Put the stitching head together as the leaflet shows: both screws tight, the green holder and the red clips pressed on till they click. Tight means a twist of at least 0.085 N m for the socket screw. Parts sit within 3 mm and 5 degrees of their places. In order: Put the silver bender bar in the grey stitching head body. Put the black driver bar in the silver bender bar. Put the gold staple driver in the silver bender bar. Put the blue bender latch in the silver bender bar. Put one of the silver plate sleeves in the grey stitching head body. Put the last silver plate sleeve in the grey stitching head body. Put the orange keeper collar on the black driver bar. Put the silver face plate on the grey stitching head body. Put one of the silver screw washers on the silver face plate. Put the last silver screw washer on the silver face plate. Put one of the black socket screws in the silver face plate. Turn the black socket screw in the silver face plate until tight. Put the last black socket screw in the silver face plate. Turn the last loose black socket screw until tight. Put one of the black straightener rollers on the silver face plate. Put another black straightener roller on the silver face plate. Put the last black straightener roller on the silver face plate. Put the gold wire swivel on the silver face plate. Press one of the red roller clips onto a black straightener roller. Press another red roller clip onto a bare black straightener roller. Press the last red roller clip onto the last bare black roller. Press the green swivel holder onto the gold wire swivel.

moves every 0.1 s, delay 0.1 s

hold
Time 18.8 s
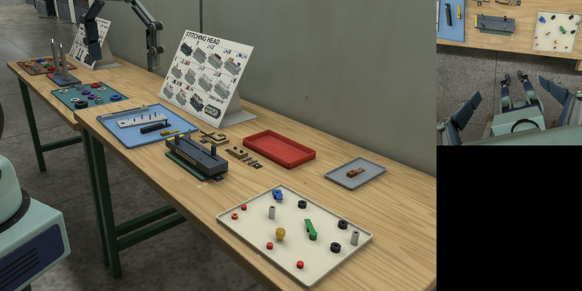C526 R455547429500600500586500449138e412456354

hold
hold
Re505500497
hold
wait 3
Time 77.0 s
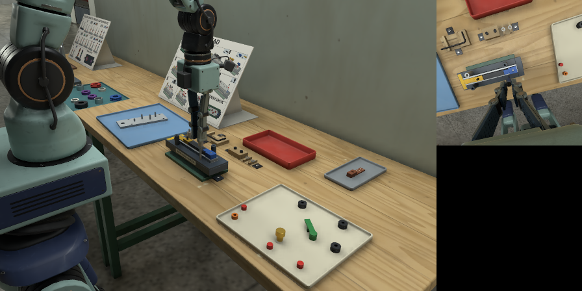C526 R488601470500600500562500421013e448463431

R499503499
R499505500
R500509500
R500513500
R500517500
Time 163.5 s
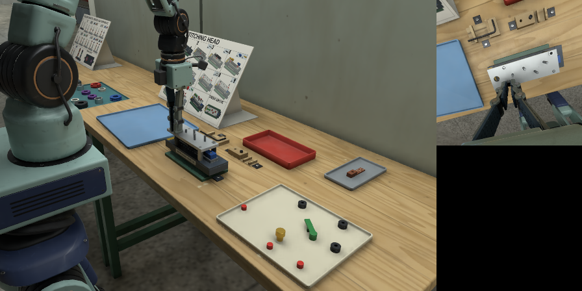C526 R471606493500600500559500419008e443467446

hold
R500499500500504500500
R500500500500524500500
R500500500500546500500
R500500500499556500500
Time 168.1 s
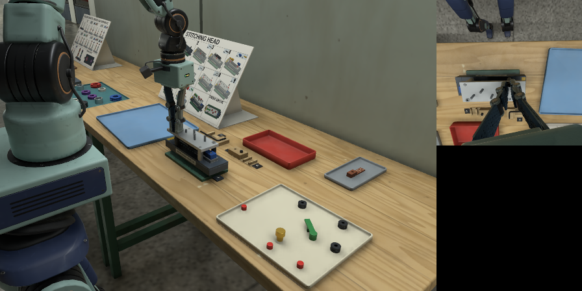C526 R470606493500600500421500561009e424470458

hold
R500500500500496500500
R500500500500477500500
R500500500500456500500
R501500500500446500500
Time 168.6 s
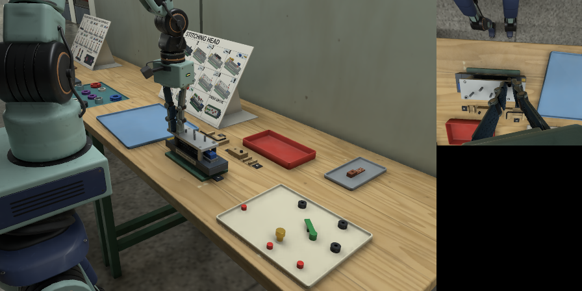C526 R470606493500600499413501549015e425469458

R500500500500444501500
R500500500500445501500
R500500501500445500500
R499500500500445500500
R499500500500444501500
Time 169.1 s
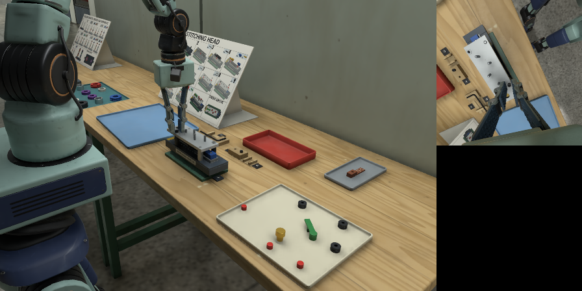C526 R470606493501600500420500440015e434467452

R500500500500445501500
R500499500500444500500
R500499500500445500500
R500500500500445501500
R501500500500445501500
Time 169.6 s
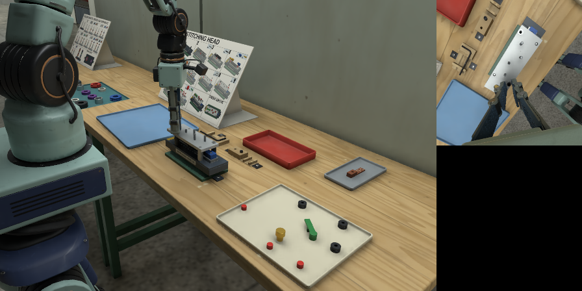C526 R471606493501600500504500400015e439467449

R500500500500445500500
R500500500500445500500
R500500500500445500500
R500500499500444501500
R500500499500444501500
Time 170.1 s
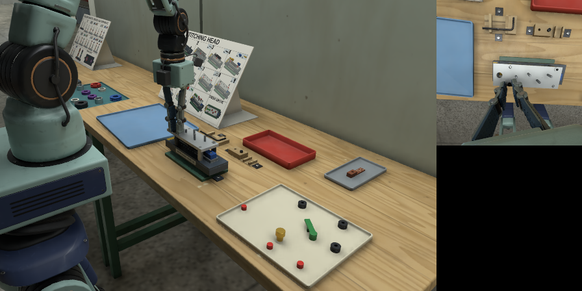C526 R471606494500600500593500464015e447467444

R500500500500445500500
R500500500500449500485
R500500500500468500500
R500500500500489500500
hold
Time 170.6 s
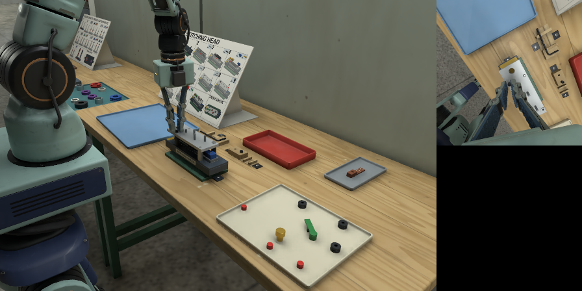C526 R471606494500600500590500543008e452467441

R499500500500504500500
R499500500500522500500
R499500500500542500500
R499500499500551500500
R499500499500552500500
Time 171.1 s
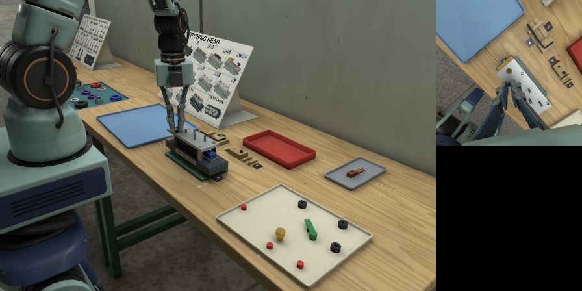C526 R471606494500600500599500513009e449467443

R499500500500552500500
R499500501500552500500
R500500501500551500500
R500501501500552500500
R500501501501552500500
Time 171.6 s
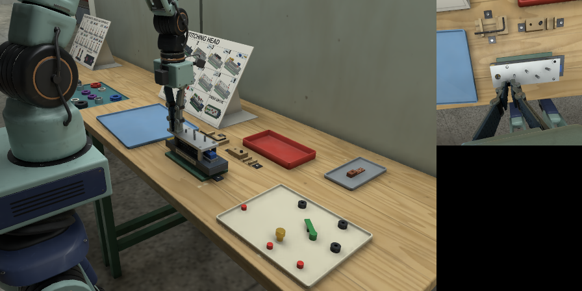C526 R471606493500600500558500419009e442467447

R500501500501551500500
R500500500500552500500
R500500500499551500500
R500500500500552500500
R500501500500552499500
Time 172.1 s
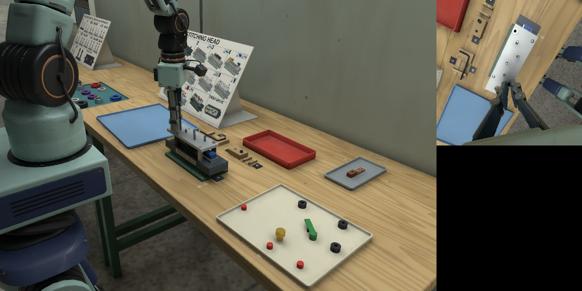C526 R471606493500600500474500403008e438467450

R500501500500552500500
R500501499500547500500
R500500499500529500500
hold
hold
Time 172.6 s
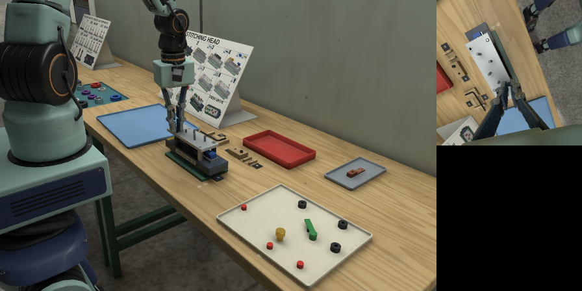C526 R470606493500600500411500455008e432468453

hold
R500500499499516500500
R500500499499529500500
R499500499500521500500
hold
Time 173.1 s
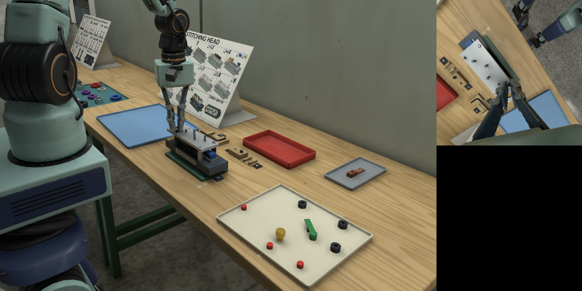C526 R470606493500600500403500477008e431468455

R499500500500501500500
hold
R499500500500500500514
R499500500500500500505
R500500500
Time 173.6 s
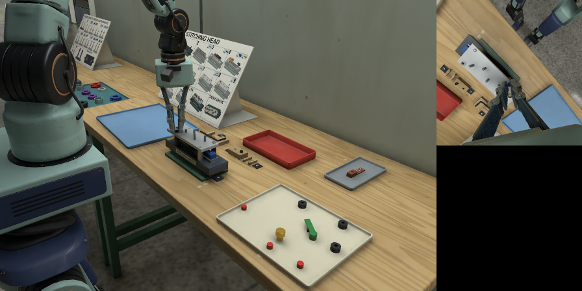C526 R470606493500600500401500483014e430468455

hold
hold
hold
R500492500
R503484499500497500505
R519484500500484500500
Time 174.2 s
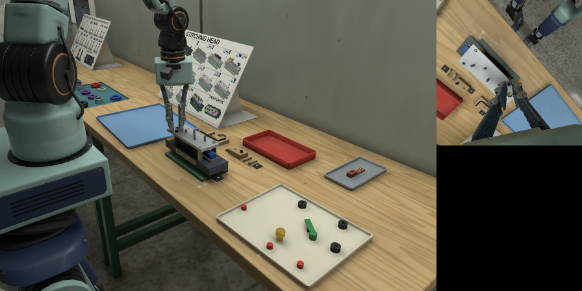C526 R470604493500600500402500483013e430467454

R536489501500470500500
R547496502499458500500
R549499502500450500500
R547501502500446500500
R545502501500446500500
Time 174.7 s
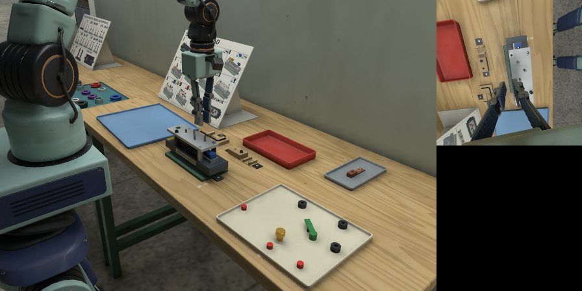C526 R492600493500600500437500422018e441469452

R544507502500446500500
R542513501500446500500
R537523501501448500500
R529531501501453500500
R518533501501464499500
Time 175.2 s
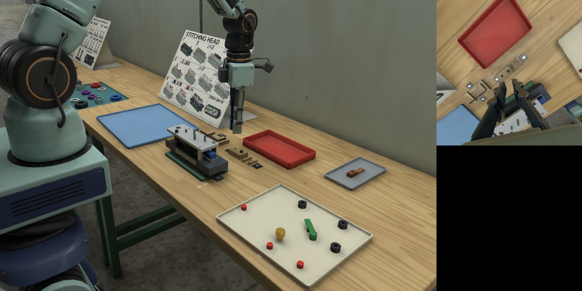C526 R516610494499600499540500408018e465481453

R509529501501475499500
R503520501501486499500
R501512500500494499500
R499506500
hold
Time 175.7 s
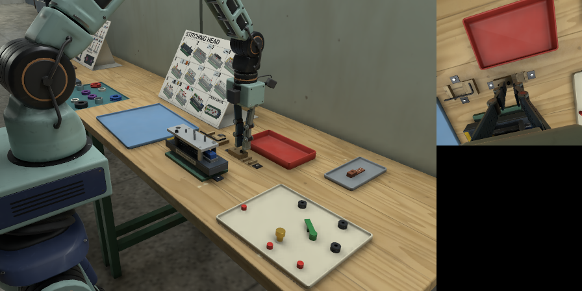C526 R519620495500600500562500421018e472487455

hold
hold
hold
R499504501
R499508501
R499508501
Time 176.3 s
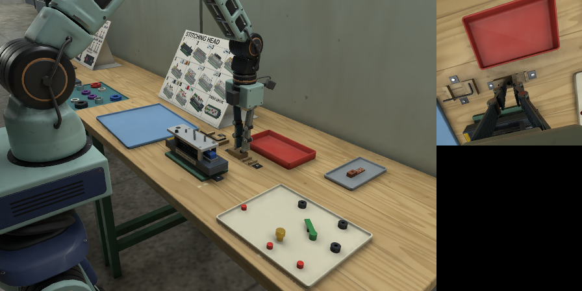C526 R518621495500600500562500421018e471487455

R499506500
hold
R500501500
R501500500500500500481
hold
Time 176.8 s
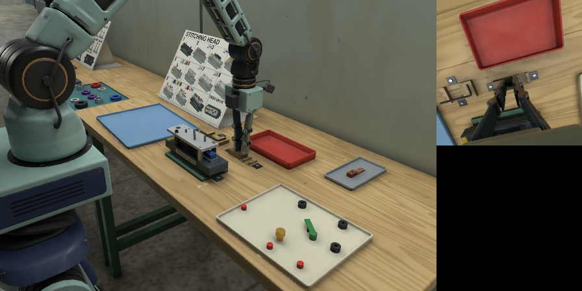C526 R518623495500600500562500421018e472488456

R500500500
hold
hold
hold
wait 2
R500493500
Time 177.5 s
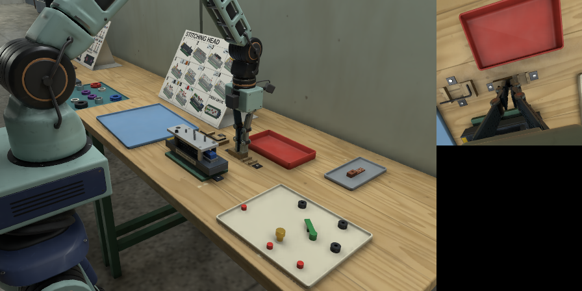C526 R518623495500600500562500421007e472488456

R500486500500498500500
R499477500500485500500
R498471499500471500500
R497469498500459501500
R496472496500450501500
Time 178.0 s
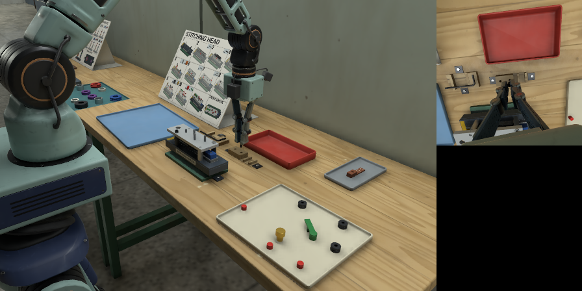C526 R517612495501600500583499444007e470481449

R494476494500447501500
R490479492500447500500
R487483490500447500500
R485488487499448500500
R484493485499448501500
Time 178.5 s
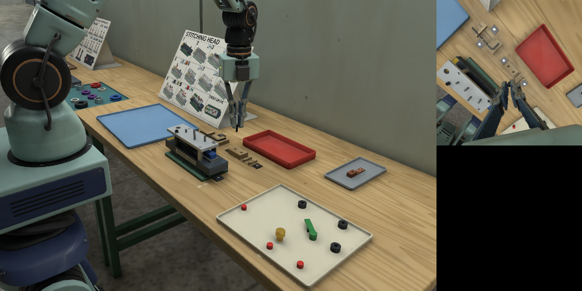C526 R513601492501600500595499531007e469475438

R483497485500447501500
R482499483500447501500
R481500482500448500500
R480501483500453500500
R482503484499462500500
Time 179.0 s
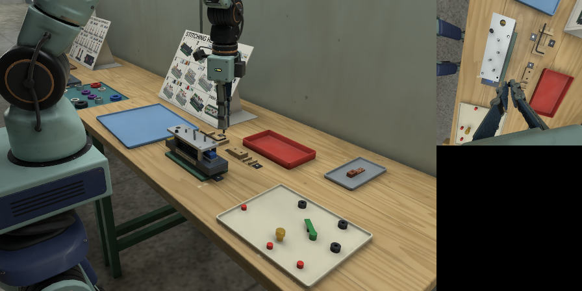C526 R502599483500600500525500597007e467471427

R488505490499476501500
R495506496500489501500
R499505499500496501500
hold
R500500500500500500500
